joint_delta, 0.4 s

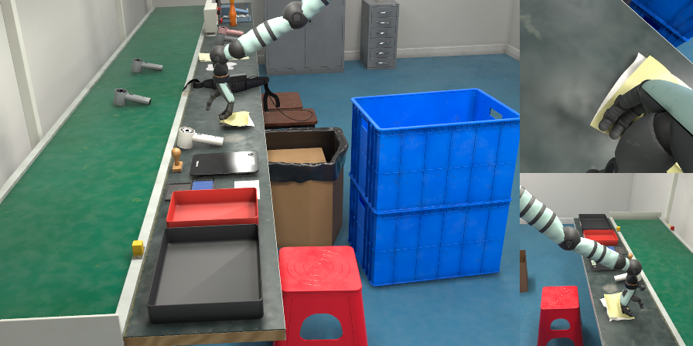R joints 2 42 29 10 -70 165, 605 -56 30, 60 -1 -80, -80 -9 -60, 45, tips 15 16 124, 23 77 125, 5 76 125, -13 77 122, -34 77 109. Torso joints 365. Base. Camera 463 2209 792, -1 -91 -42, -100 3 -4

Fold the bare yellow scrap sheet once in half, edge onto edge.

R495474580537448466501t500500500i500501500m500502500r500500500l500500500 B500500500
